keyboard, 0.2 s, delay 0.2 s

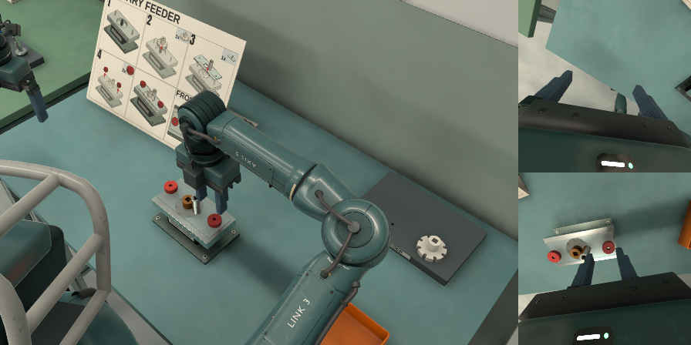R -86 742 608, 0 100 0, 77 0 -63, 40. L -493 695 813, 0 100 0, 94 0 -35, 110. Base. Camera 874, 0 74 67, 100 0 0

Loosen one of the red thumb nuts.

R> f2
